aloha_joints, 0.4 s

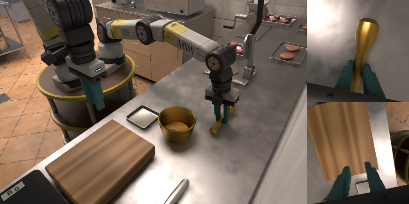R joints 23 19 12 86 -14 73 -97, 581 -321 212, 0 0 -100, -100 0 0, 31. L joints -14 72 -15 29 -1 73 100, 843 49 21, 15 8 -98, 99 0 15, 21. Camera 1033 -568 578, -53 59 -61, 77 64 -4
[-0.252, 1.249, -0.256, 0.512, -0.025, 1.277, 1.752, 0.19, 0.393, 0.337, 0.212, 1.508, -0.236, 1.275, -1.697, 0.28]

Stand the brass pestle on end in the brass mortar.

[-0.235, 1.179, -0.224, 0.568, 0.008, 1.274, 1.729, 0.00, 0.393, 0.336, 0.212, 1.509, -0.236, 1.275, -1.698, 0.28]
